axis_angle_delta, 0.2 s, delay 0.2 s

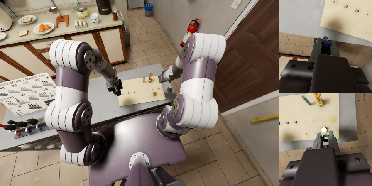R 386 -302 1067, 39 1 -92, 0 -100 -1, 19. L 390 39 1043, -1 0 -100, 0 -100 0, 24. Base. Camera 4 -21 1716, 45 -12 -89, -27 -96 0

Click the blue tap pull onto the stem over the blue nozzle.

right position: 0.0 0.1 0.0; rotation: -0.99 -0.06 -0.08 0.1; gripper: 1.6
left position: 0.0 0.1 0.0; gripper: 1.7
base: -0.1 10.3 0.0
